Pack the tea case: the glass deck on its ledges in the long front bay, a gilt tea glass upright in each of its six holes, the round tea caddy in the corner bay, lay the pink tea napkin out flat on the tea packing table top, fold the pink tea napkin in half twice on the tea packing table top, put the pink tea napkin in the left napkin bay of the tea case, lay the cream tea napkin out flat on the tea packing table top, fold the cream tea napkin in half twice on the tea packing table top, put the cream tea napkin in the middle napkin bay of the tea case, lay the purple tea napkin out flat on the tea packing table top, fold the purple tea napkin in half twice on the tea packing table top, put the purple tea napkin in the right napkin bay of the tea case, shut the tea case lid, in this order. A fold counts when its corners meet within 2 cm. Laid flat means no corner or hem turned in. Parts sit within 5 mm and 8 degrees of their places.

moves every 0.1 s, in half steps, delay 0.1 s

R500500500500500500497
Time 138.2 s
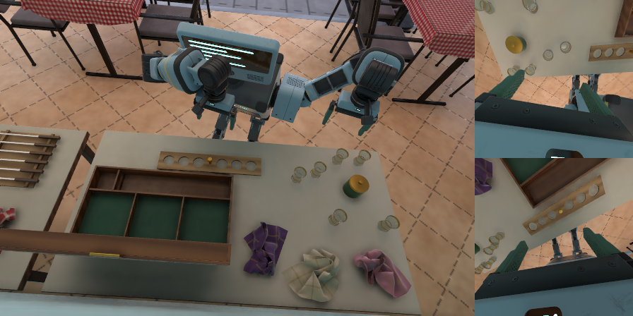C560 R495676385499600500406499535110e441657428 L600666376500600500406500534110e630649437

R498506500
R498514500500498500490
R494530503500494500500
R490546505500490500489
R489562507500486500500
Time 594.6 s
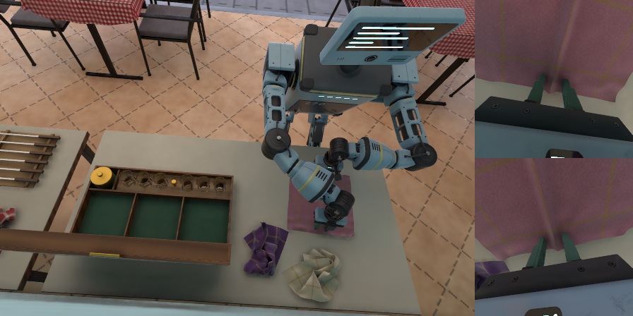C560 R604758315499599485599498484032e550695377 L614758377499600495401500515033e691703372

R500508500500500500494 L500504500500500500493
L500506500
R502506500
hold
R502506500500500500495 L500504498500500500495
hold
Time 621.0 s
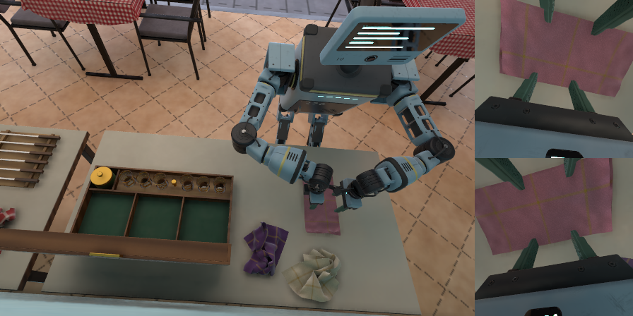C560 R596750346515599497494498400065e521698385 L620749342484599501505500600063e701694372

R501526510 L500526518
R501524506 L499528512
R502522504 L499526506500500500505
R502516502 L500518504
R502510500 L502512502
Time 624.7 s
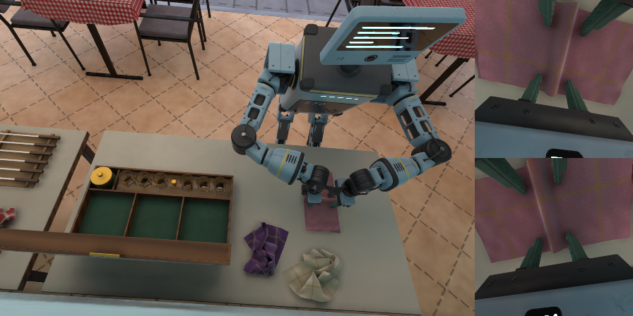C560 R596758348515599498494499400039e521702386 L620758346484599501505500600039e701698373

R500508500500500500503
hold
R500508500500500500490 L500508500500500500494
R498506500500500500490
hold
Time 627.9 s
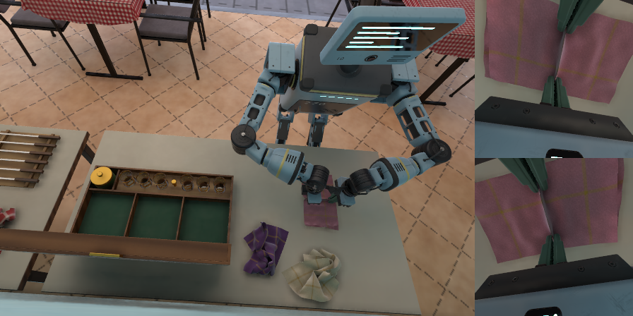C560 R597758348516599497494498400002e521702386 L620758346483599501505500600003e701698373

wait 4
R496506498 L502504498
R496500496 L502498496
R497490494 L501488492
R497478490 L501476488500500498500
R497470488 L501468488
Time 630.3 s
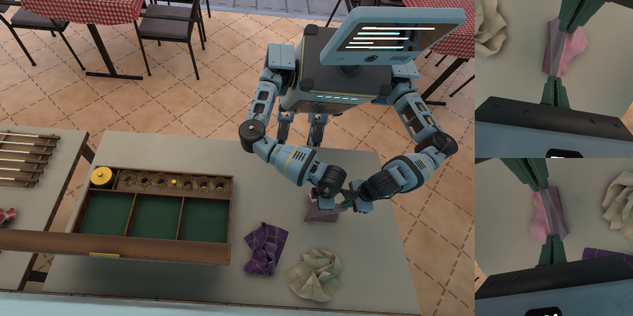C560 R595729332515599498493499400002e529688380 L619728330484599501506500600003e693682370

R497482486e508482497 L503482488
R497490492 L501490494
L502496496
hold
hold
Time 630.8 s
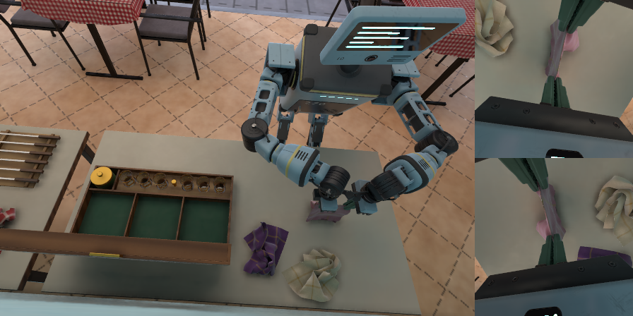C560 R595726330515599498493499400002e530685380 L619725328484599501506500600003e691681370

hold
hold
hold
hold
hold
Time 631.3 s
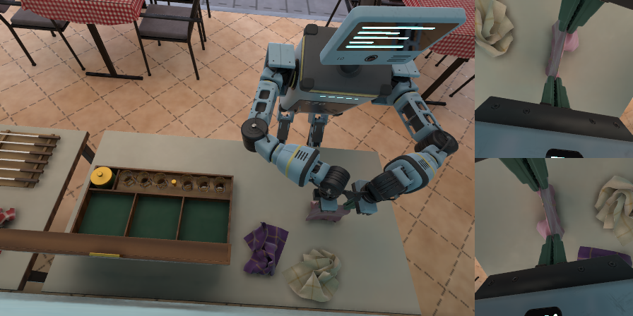C560 R595726330515599498493499400002e530685380 L619725328484599501506500600003e691681370

hold
hold
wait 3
R498500498 L504500496
R497498494 L501498492
R497496486 L501496486
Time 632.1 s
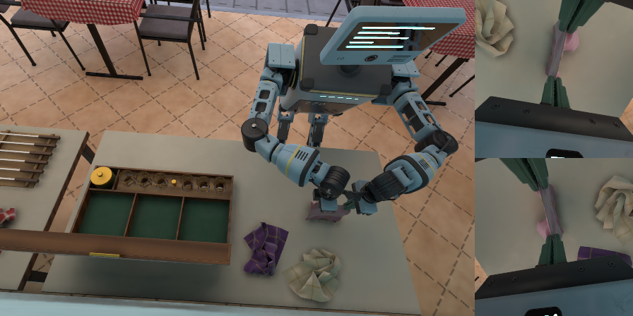C560 R595726329515599498493499400002e530685380 L619725327484599501506500600003e691680370

R496494478 L502496478
R498492474 L500494474
R498490472 L500492472
R498492472 L500494474
R498496478 L500498480
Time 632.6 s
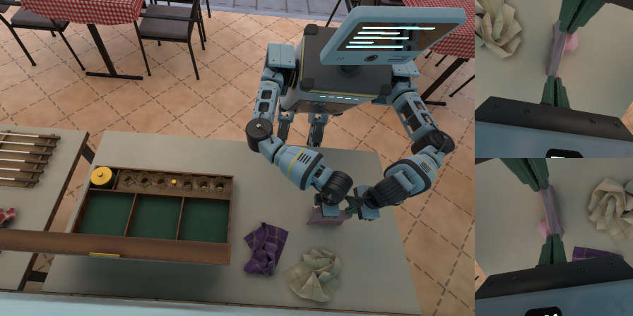C560 R595724324515599498493499400002e534684379 L618723322484599501506500600003e687680369

R497502490496500500500 L501502488496500500500
R498508500494500501500 L502506498494500501500
R499514510492500501500 L503512510492500501500
R500518518490500501500 L506518518490500501500
R500520524490500501500 L506522526490500499500
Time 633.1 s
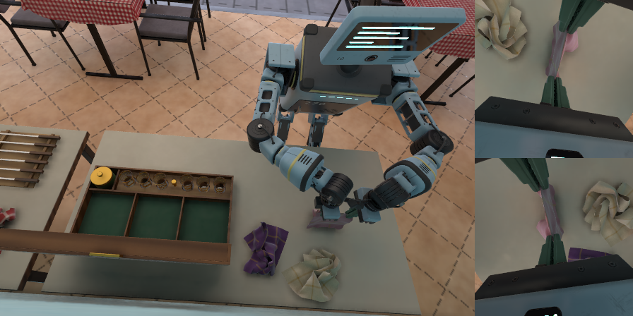C560 R595725322515599494493495400002e534684379 L618724320484599497506504600003e687680369

R498520526490500503500 L504520528490498499500
R498518528492500503500 L504518528492498501500
R500518528494500501500e473504510 L504516528494500501500
R500518528494500501500 L506516528494500499500
R500516528494500501500 L505516530494500499500e522500504
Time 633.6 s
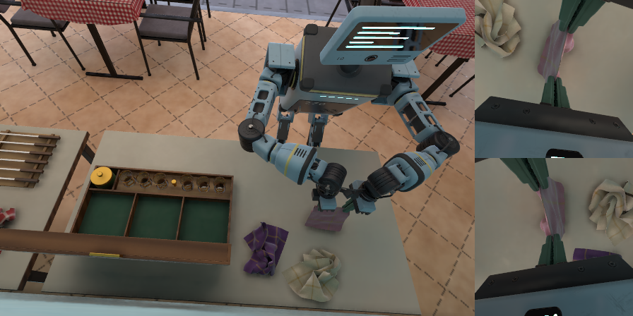C560 R595731330514598485494486401002e525687382 L619729328484598488505513599003e697683371

R501516530496500500500 L505516530494500501500e522500504
R501516530496500500500 L505516530494500501500
R501516530494502501500 L505516530494500501500
R501516530494502501500 L505518530
R499518530494500503500 L505520530496500498500
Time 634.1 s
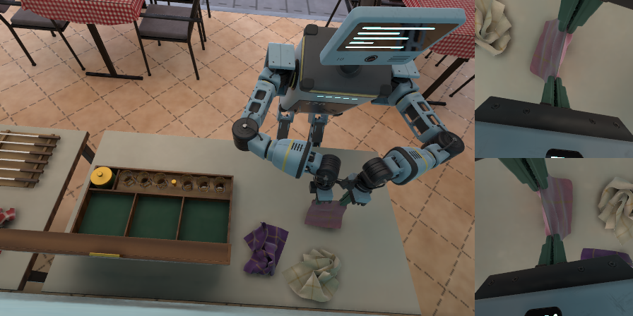C560 R596735337514597480493480402002e520690384 L620733336483597483506518598003e702685372

R499520530 L502520528496500498500
R499522530498500500500 L502518528496500500500
R498522528 L504518526
R500522528 L504520526
R500522526498500502500 L504522528
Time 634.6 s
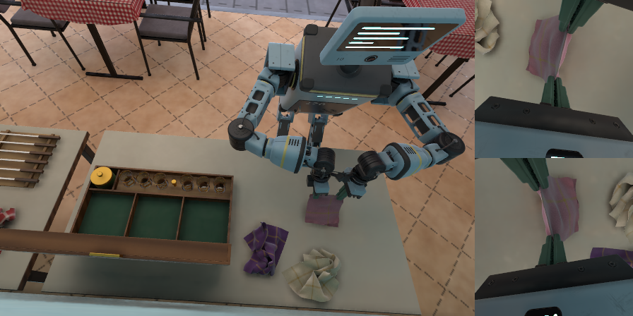C560 R596740345514596477493478403002e517693386 L620738343483596480506521598003e705687373

R498522526 L504522528498500498500
R498520528 L504522526
R498520528 L504522526
R498520528498500500500 L504522524498498500500e504502502
R500522528 L504522526e504502502
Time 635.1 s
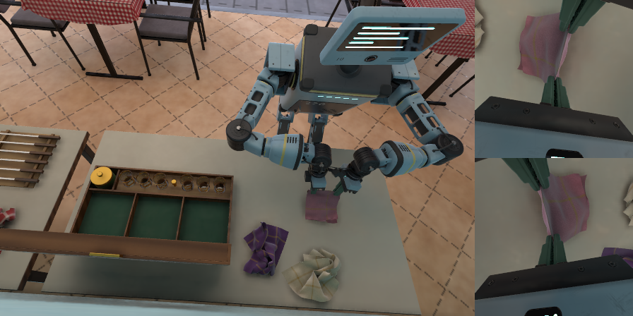C560 R597745352514596476494477403002e516696387 L620743350483596479506522597003e706690373

R500522528 L504522528e506510503
R500522526 L504522528
R502522528 L504522528498500498500
R500520528498500500500 L505520530
R501516530 L505518530
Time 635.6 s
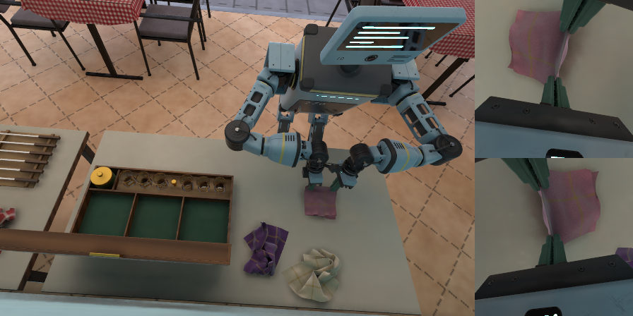C560 R597751359514596475494475403002e514700389 L621750357483596477505524597003e707693374

R501516530e498504502 L505516530500500500500
R501516530 L505518530
R502514528 L502516526
R500514526 L502512522
R500508518 L501508516
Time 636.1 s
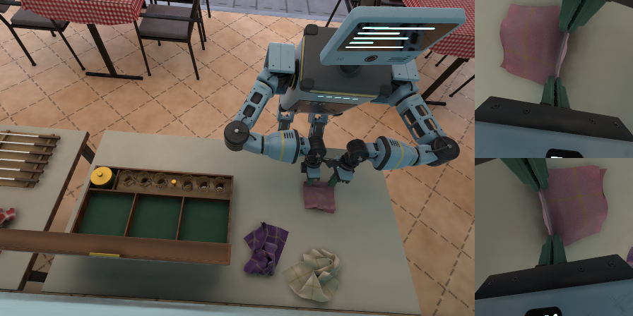C560 R598755367514596474494475403002e514702389 L621754365483596477505524597003e707696375

R499504510 L503504512
hold
hold
hold
R498496500502500500500 L500496500502500500500
R498490500504500502500 L500490500504500500500
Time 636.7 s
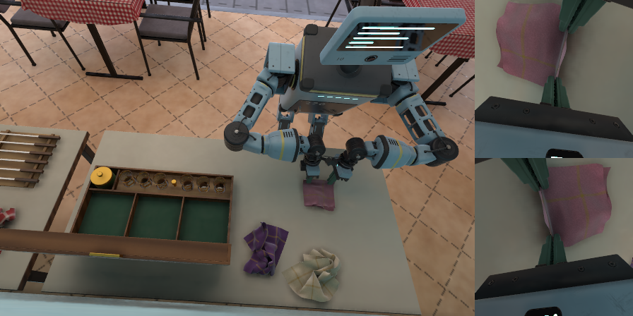C560 R598755368514596474494475403002e514702389 L621754367483596478505524597003e708696375

R498480498508500501500 L500480498506500499500
R500472498510500499500 L502470496510500499500
R500462498512502499500 L502462496512500499500
R498458498514502499500 L500458498514500497500
R500456498514500499500 L500456498514500497500
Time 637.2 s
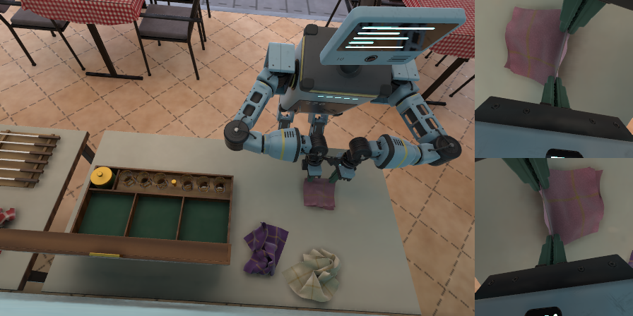C560 R598748368514597483493483402002e514698388 L621747366483598486505515599003e708692374

R498456498516500501500 L500456498514500499500e496468496
R498456500516500501500 L500456500516500499500e496472496
R498458502518500498500 L500456504518500498500
R499458506518500498500 L502456504520500498500
R499456506518500498500 L504456504520500498500
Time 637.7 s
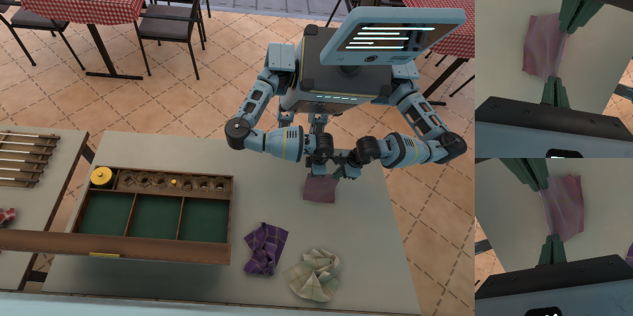C560 R597737368515599496493497400002e515693387 L621736366484599499506502600003e707686373

R499456506520500500500e507474493 L504456504520500498500
R499458506520500500500 L502458504518500498500
R498460504518500500500 L500464504516500497500
R500464504514500501500 L500468504514500497500
R500476502510500499500 L500478504510500499500
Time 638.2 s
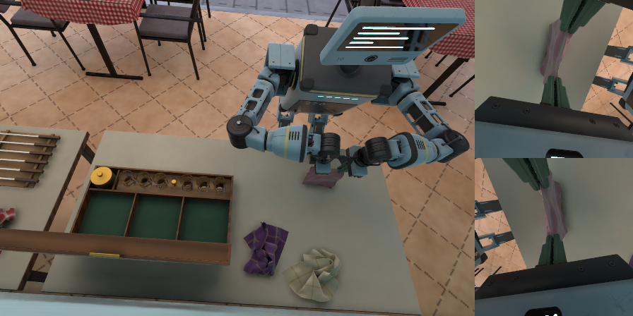C560 R598725370516598513493515401002e518688385 L621724367485598516505485599003e705683373

R500486502506500499500 L502486502508500499500
hold
L500498500
hold
hold
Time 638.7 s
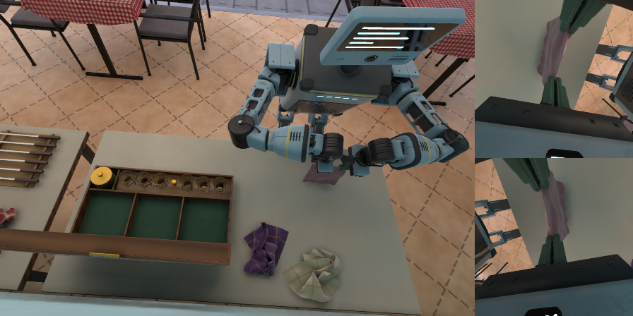C560 R598721370516597518493519402002e519687384 L621721368486596522505479598003e703682372

hold
hold
R500500500502500500500
hold
hold
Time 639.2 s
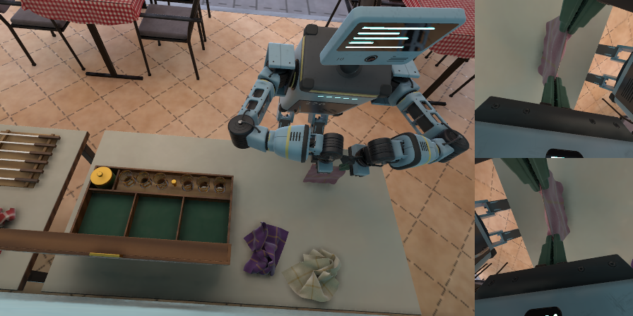C560 R598722370516597519493520402002e519687384 L621721368486597522505479598003e703682372

hold
hold
hold
hold
hold
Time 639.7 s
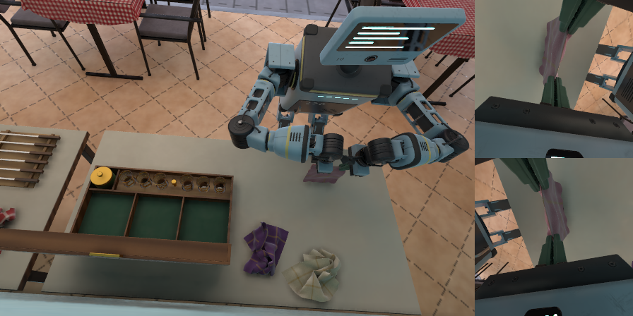C560 R598722370516597519493520402002e519687384 L621721368486597522505479598003e703682372

hold
hold
hold
hold
hold
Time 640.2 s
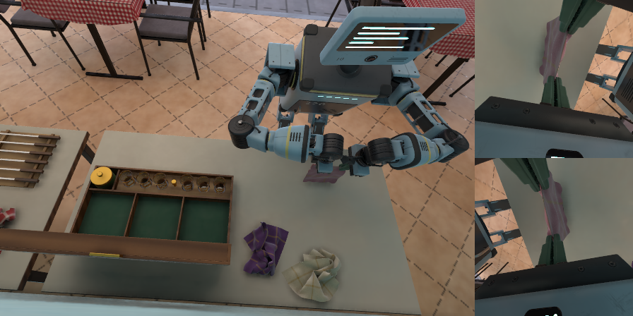C560 R598722370516597519493520402002e519687384 L621721368486597522505479598003e703682372

R498504496 L500504496
R497508492 L499508492
R499516486504500500500 L501514486504500500500
R500522480 L500520482
R498526472506500501500 L500528474506500499500
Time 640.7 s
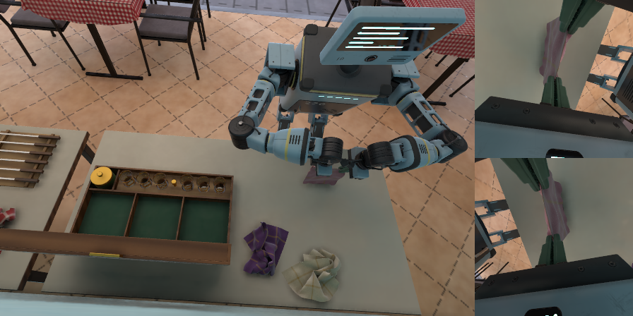C560 R598725367517596521494522403002e520689384 L621724365486596524505477597003e703684372

R497528468506500501500 L497528470506500499500
R497528466506500499500 L499528466506500499500
R497526464504500500500 L499526464504500500500e486506497
R499524464504500500500 L499524462504500500500
R497522462 L499520462
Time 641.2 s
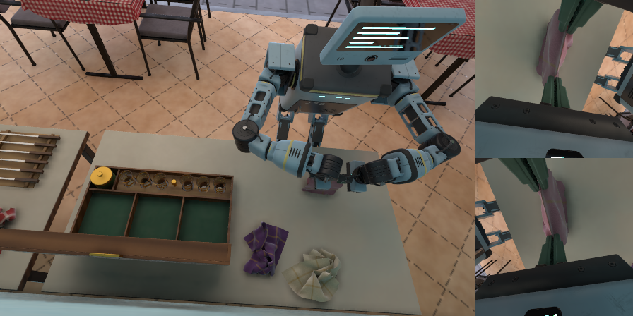C560 R597731359516595525494527404002e523692383 L621730357486595529505472596003e700687371

R497518460502500500500 L497518460502500500500
R497514460 L497516460
R497514460502500500500 L498516458502500498500
R497514460 L500514458
R497512462 L499512462502500500500
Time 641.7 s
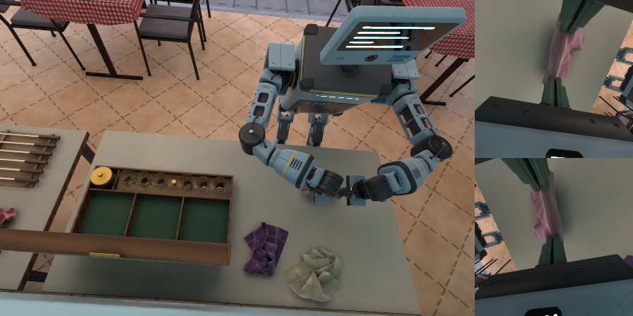C560 R597736347517594528494529405002e530694381 L620736344486594531505469595003e692689370

R497510468 L499512468
R496508478502502502500 L500508478
R497504486 L499504488
R497502494500500500500 L499502494
hold
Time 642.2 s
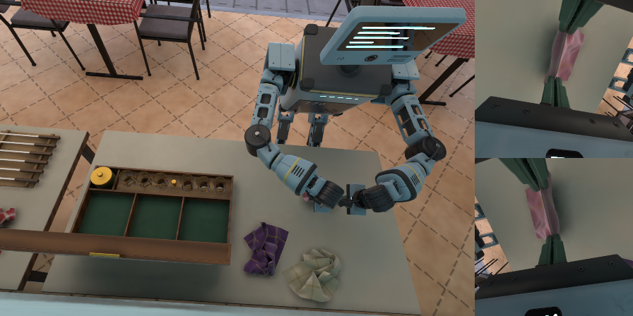C560 R596738341517594529493530405002e534694379 L620737339486594532505469595003e688690370

hold
hold
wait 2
R500502496 L500502498
R499506492 L499506492
R499512486 L501512486
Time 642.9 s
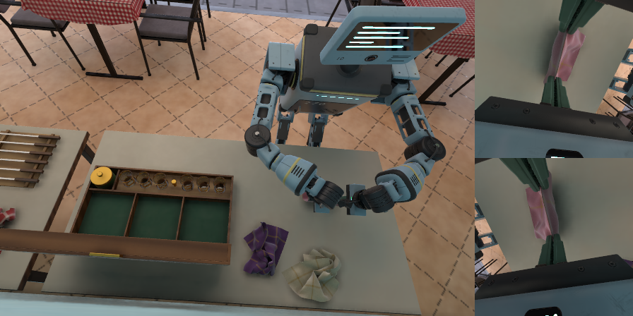C560 R596739341517594529494530405002e534694379 L619738338486594531505469595003e687690370

R496516478498500500500e510496497 L500516480498500500500
R496520472496500500500 L498520474
R495520470 L499522470496500498500
R497524470498500502500 L499524470
R497524468496500502500 L497524468496500500500
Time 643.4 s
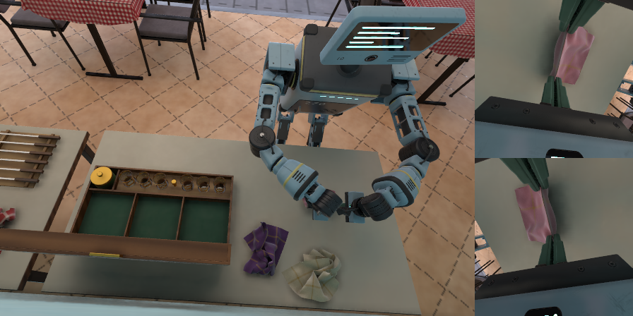C560 R596744334517595527494528404002e539694378 L619743331486594530505471595003e682692370

R497522468494500501500 L497522466494500501500
R495522468492500501500 L497522466494500501500
R495522470492500501500 L497522468492500501500
R497524468492500501500 L499522470490500501500
R499524468490500501500 L501522470490500501500
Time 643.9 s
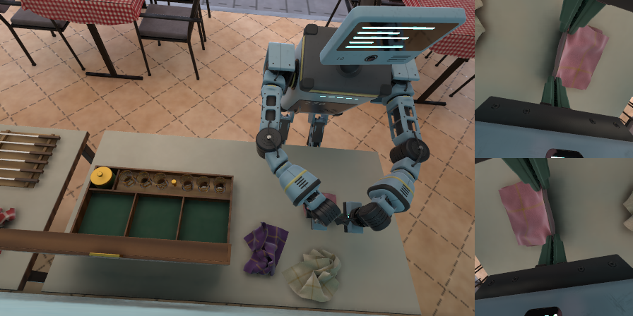C560 R595750326516596522494523403002e544695378 L618749323486596525505476597003e675693370

R499524468488500501500 L501522470490500499500
R498520472488500501500 L500518472488500499500
R498516476488500501500 L500514474488500499500
R496510482490500501500 L500510480490500501500
R497506488 L501508488494500501500
